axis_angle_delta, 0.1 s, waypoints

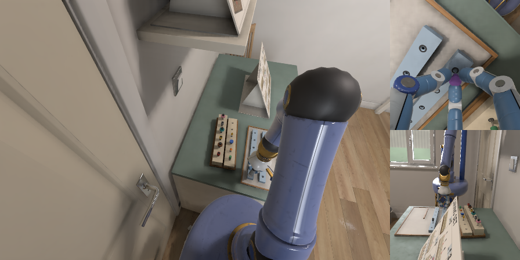R 379 0 55, 0 0 -100, -13 99 0, 12, tips 0 -14 147, 12 7 148, -12 7 148. Base. Camera 11 172 782, 57 17 -80, 28 -96 0

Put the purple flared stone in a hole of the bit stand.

position: 0.0 0.0 2.3; rotation: 0.03 -0.07 -1.00 0.5; gripper: 0.0; thumb: 0.0 0.4 -0.3; index: -0.6 -0.4 -0.4; middle: 0.6 -0.3 -0.4
base: 0.0 0.0 0.0
